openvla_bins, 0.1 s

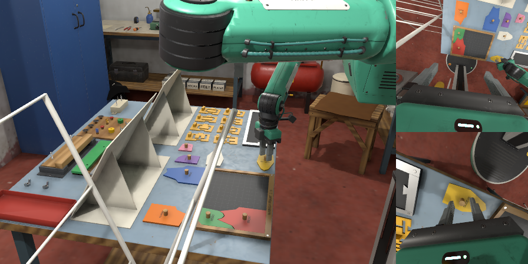R 256 87 1400, 0 90 45, 37 41 -83, 36. L 108 -166 918, 1 90 45, 21 -44 87, 110. Base. Camera 735, 0 -89 -45

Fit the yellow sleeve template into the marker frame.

128 129 128 128 128 128 84 128 128 128 128 128 128 255 128 128 128
